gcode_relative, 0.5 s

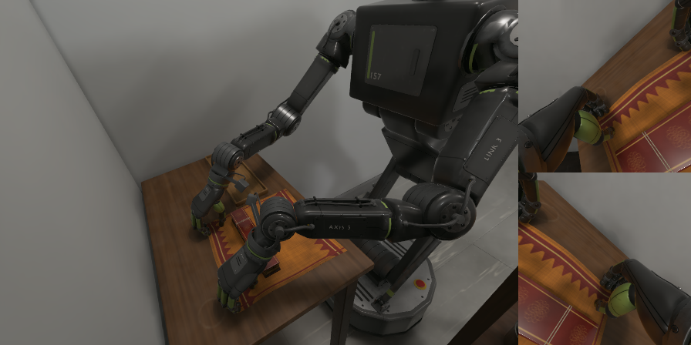R 624 -103 15, -1 0 -100, 100 8 -1, 28, tips 15 25 125, 21 68 125, 4 67 125, -12 68 122, -27 71 109. L 627 112 15, -1 0 -100, -100 9 1, 28, tips 15 -25 125, 21 -68 125, 4 -68 125, -12 -68 122, -28 -70 109. Base. Camera 655 413 549, -29 -75 -60, -88 46 -14

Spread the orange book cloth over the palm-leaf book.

T1 G91 G1 X-6.9 Y0.5 Z0.0 A-0.1 B0.2 C0.0 S11.6
T1 M100 (thumb) -0.5 6.4 0.0
T1 M100 (index) 0.0 -4.9 0.0
T1 M100 (middle) 0.0 -7.5 0.0
T1 M100 (ring) 0.0 -8.9 0.1
T1 M100 (little) -0.2 -8.8 0.0
T2 G91 G1 X-7.5 Y-0.2 Z0.5 A0.0 B0.0 C0.0 S10.5
T2 M100 (thumb) -0.3 -7.0 0.1
T2 M100 (index) -0.1 6.7 0.0
T2 M100 (middle) 0.0 7.6 0.0
T2 M100 (ring) 0.0 7.8 0.0
T2 M100 (little) -0.2 7.8 0.0
